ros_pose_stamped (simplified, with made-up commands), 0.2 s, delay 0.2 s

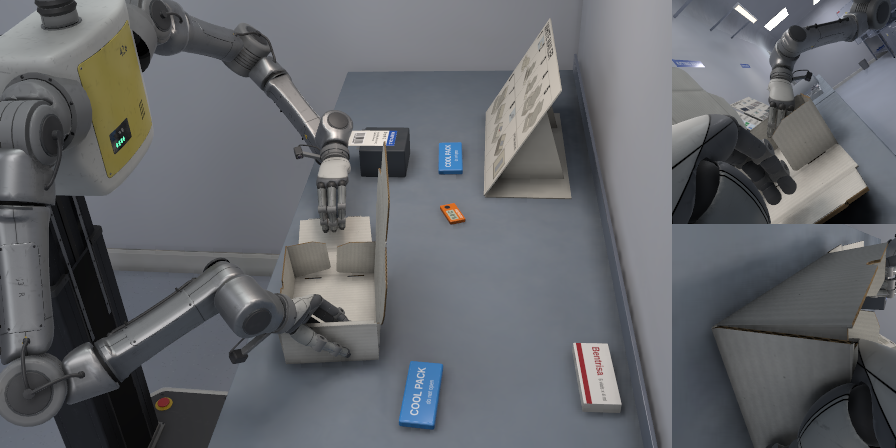R 534 -205 30, 75 -1 -66, -15 97 -18, 6, tips 17 38 133, 24 61 133, 6 60 133, -11 60 130. L 444 168 33, 8 -50 -86, -13 85 -50, 40, tips 14 -23 134, 25 -78 135, 7 -79 135, -11 -79 131. Base. Camera 771 -1215 988, -18 81 -56, 98 17 -8
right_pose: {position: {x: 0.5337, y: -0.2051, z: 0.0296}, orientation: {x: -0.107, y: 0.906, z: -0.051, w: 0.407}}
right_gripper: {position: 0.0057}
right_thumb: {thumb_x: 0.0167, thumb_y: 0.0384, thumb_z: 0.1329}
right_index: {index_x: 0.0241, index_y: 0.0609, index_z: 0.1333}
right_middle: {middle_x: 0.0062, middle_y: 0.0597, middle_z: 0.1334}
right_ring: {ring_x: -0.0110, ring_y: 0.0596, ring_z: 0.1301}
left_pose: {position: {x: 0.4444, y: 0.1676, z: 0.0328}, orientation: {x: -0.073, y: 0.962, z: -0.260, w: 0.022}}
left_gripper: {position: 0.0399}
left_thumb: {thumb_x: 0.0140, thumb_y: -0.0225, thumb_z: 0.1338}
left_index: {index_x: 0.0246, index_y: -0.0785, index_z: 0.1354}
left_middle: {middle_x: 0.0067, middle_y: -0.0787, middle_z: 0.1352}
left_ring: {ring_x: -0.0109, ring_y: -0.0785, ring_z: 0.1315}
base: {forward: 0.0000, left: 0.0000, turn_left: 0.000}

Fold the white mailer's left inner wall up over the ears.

right_pose: {position: {x: 0.5363, y: -0.2043, z: 0.0190}, orientation: {x: -0.107, y: 0.896, z: -0.046, w: 0.427}}
right_gripper: {position: 0.0002}
right_thumb: {thumb_x: 0.0177, thumb_y: 0.0513, thumb_z: 0.1289}
right_index: {index_x: 0.0234, index_y: 0.0584, index_z: 0.1320}
right_middle: {middle_x: 0.0061, middle_y: 0.0591, middle_z: 0.1331}
right_ring: {ring_x: -0.0110, ring_y: 0.0603, ring_z: 0.1304}
left_pose: {position: {x: 0.4500, y: 0.1438, z: 0.0422}, orientation: {x: -0.074, y: 0.962, z: -0.260, w: 0.022}}
left_gripper: {position: 0.0291}
left_thumb: {thumb_x: 0.0144, thumb_y: -0.0241, thumb_z: 0.1339}
left_index: {index_x: 0.0246, index_y: -0.0701, index_z: 0.1355}
left_middle: {middle_x: 0.0067, middle_y: -0.0704, middle_z: 0.1352}
left_ring: {ring_x: -0.0109, ring_y: -0.0697, ring_z: 0.1315}
base: {forward: 0.0000, left: -0.0001, turn_left: 0.000}
